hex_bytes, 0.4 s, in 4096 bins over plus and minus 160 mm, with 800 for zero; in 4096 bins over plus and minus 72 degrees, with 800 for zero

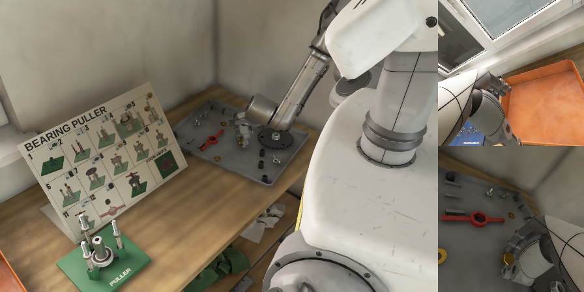R 84 830 1047, 0 100 0, -22 0 97, 21, tips 16 32 134, 25 69 136, 7 69 135, -11 44 71. L -446 512 246, 0 100 -1, 95 0 -32, 104, tips 9 10 133, 25 -112 135, 6 -113 135, -11 -113 131. Base. Camera 854, 0 63 78, 100 0 0

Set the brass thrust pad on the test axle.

800800800800800800FAC8078927CF7F77BC7EA8017C27E08008007D6800800800800800800000800800800800800800800800800800800800800800800
